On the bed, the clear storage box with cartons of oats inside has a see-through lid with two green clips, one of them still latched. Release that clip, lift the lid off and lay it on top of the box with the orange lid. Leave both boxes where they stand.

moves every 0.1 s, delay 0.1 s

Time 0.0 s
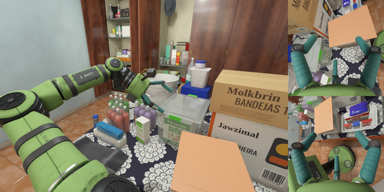C522 R598544248495565576599510498102e596559159 L519552362582557488483503401102e427537318

hold
L501502503500499499500
L502505508499498498493
L505510519497495495500
L509515531495491492488
L512521542494487489500
L514524550493485487495
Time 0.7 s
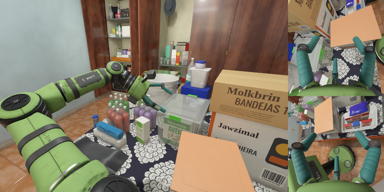C522 R598544248495565576599510498102e596559159 L520555368585552491488501401090e428539321

L514526552493483486500
L514527551492483486496
L512526544492483486500
L510524535492483486500
L507522527491483486500
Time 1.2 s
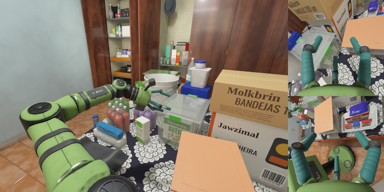C522 R598544248495565576599510498102e596559159 L526565388594534506510490401080e431549328

L504521520491483486495
L502520517490483486500
L501520515491483486500
L500519514490483485500
L501520512490484485496
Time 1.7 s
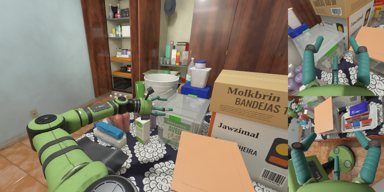C522 R598544248495565576599510498102e596559159 L528574398595516526530472409075e430560328

L502523512490484486500
L505528512491485487500
L507528510493487489500
L508524508495491492500
L506515504497495496500
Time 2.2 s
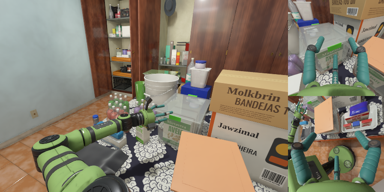C522 R598544248495565576599510498102e596559159 L529584403589502546542453422071e431577326

L503508502
hold
hold
hold
L504502503
L509505505
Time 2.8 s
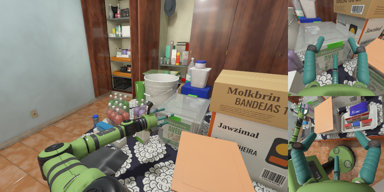C522 R598544248495565576599510498102e596559159 L531588404586500550544450425071e432583326

L516509510
L521513514500499500500
L524511516
L524508515
L520503513
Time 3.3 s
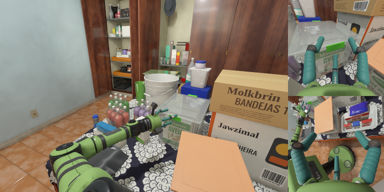C522 R598544248495565576599510498102e596559159 L537592408586500551544450425071e439586330

L515500510
L509495506
L504492501
L500491498
L497492495
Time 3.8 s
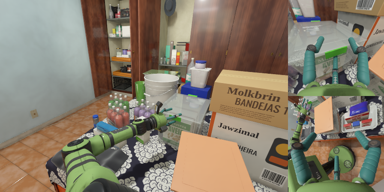C522 R598544248495565576600510498102e597559159 L543592412586500551544450426072e444586335

L495494492
L494493490
L494492489
L495491490
L495496491
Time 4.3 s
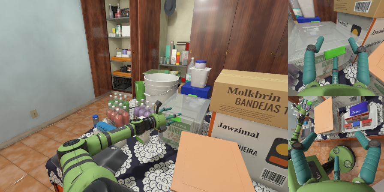C522 R598544248495565576599510498102e596559159 L542589409586500551544450425072e441585333

L495499491
L495500491
L495501490
L495502491
L495505493500500500494
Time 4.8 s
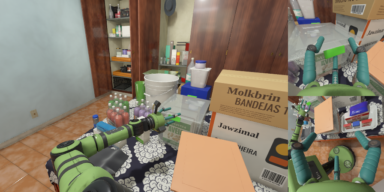C522 R598544248495565576599510498102e596559159 L540588405586500551544450425072e438585330

L496509495
L497512497500500500488
L498513499
L499512500
L500508500
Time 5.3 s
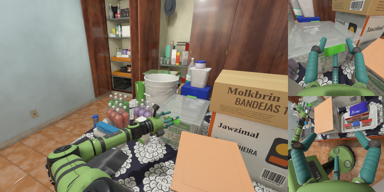C522 R598544248495565576599510498102e596559159 L538592403586500551544450426059e437588328

hold
hold
hold
hold
L502500504501500499500
L504500508503500498500
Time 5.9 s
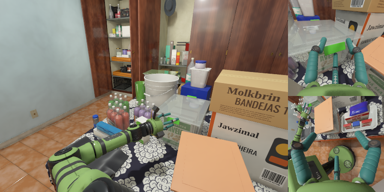C522 R598544248495565576599510498102e596559159 L538594403586500551544450426059e437589327

L507500513507500495500
L509500516510501494500
L509501516509500494500
L508501513507500496500
L505501508504500498500
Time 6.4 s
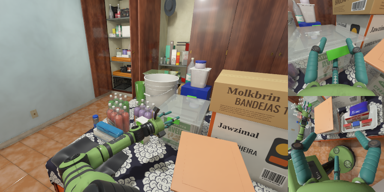C522 R598544248495565576599510498102e596559159 L541594409586490550541455421059e444598328

hold
L500500501
L500500500500500500487
hold
hold
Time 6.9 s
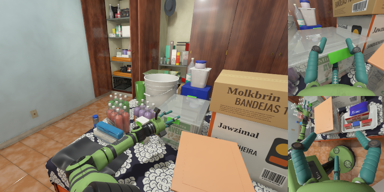C522 R598544248495565576599510498102e596559159 L542595411586487550540457419054e448600329

hold
L500499500500500499460
L500499500500500499460
L500500500500500500464
hold
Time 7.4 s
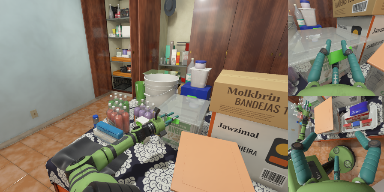C522 R598544248495565576599510498102e596559159 L542594411586486550540456419024e448601329

hold
hold
hold
L500500500501500499500
hold
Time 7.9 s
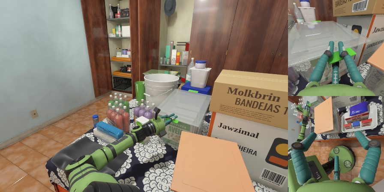C522 R598544248495565576599510498102e596559159 L542595411586487550540456420014e447600329

hold
hold
L500495500499500500500
L500490500497500502500
L499481497495500503500
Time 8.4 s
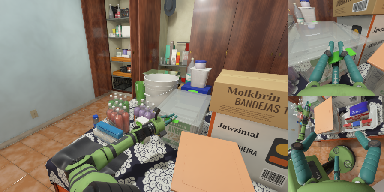C522 R598544248495565576599510498102e596559159 L542594411586488550540456420014e447600329

L498474494494501504500
L497475492494501504500
L498481493496501503500
L499489495
hold
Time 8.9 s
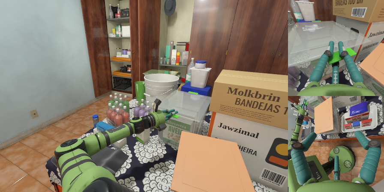C522 R598544248495565576599510498102e596559159 L541586408586498550543451424014e440585333

hold
hold
L500499500
hold
L497499499501501499500
L492498497501502499500
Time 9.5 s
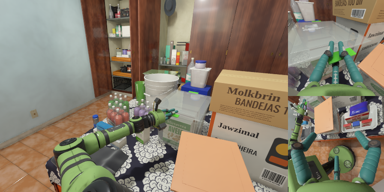C522 R598544248495565576599510498102e596559159 L541585408587498550543451424014e440583332

L481498492501505499500
L468498486500508499500
L456497480500511499500
L447496476501514500500
L442496475501515500500
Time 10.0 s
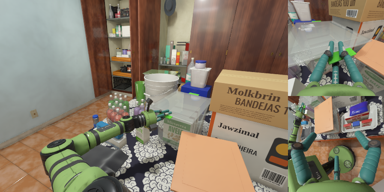C522 R598544248495565576599510498102e596559159 L530585403592498540534450420014e434581328

L438497476501515499500
L436498477501515499500
L433498478501515499500
L432498479501515499500
L433499482500515499500
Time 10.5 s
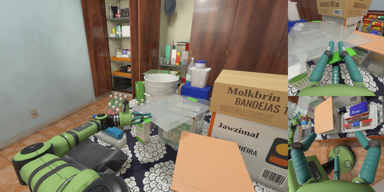C522 R598544248495565576599510498102e596559159 L503584393598499518515451414014e424576318

L443499480500516499500
L461500474500518499500
L481500465501521499500
L495500456501522499500
L505501449501523499500
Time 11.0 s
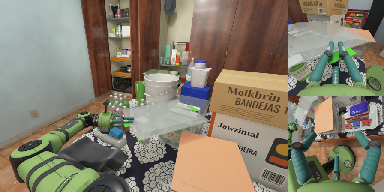C522 R598544248495565576599510498102e596559159 L484584382600499491492451413014e424573318

L513502444500523499500
L521507444500523499500
L528514447500522499500
L537520457500520498500
L546524471500517498500
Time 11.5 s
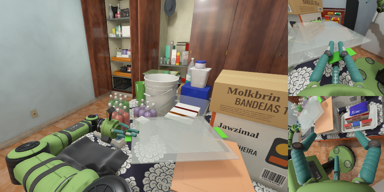C522 R598544248495565576599510498102e596559159 L492587359591499459464451421014e422573316

L553523483500514499500
L556519490500511500500
L554515493500509500500
L548512494500507499500
L537511495500506499500
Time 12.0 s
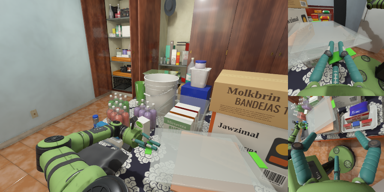C522 R598544248495565576599510498102e596559159 L514596352582499442449451429014e431576327

L523512497
L511510499501502500500
hold
hold
L500500500
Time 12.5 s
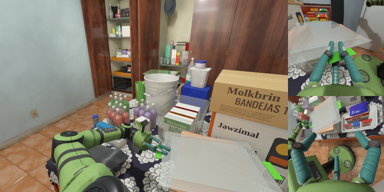C522 R598544248495565576599510498102e596559159 L522600351579500438446451431014e438577333

L500500500499500499500
hold
hold
L500500499499499500537
L500501499499499501538
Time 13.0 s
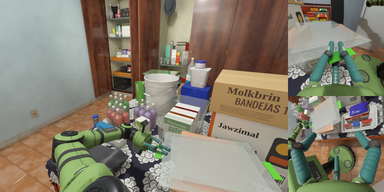C522 R598544248495565576599510498102e596559159 L522600352579499438446451432014e438577334

L495501503
L488501509499500500527
L476501519
L465500526500500500532
L459492531
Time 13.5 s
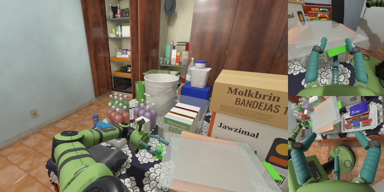C522 R598544248495565576599510498102e596559159 L517601355579499439447450432059e438577334

L460484531500500500536
L469480524
L479482516
L489488508
hold
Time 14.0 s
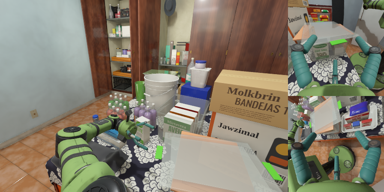C522 R598544248495565576599510498102e596559159 L503595366579499439447450432102e440574336

hold
hold
hold
hold
hold
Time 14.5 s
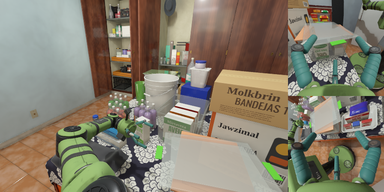C522 R598544248495565576599510498102e596559159 L502594366579499439447450432102e440574336

hold
hold
hold
hold
hold
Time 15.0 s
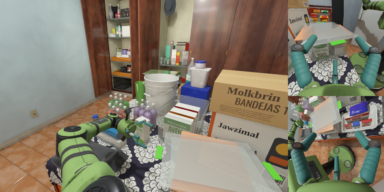C522 R598544248495565576599510498102e596559159 L502594366579499439447450432102e440574336

done
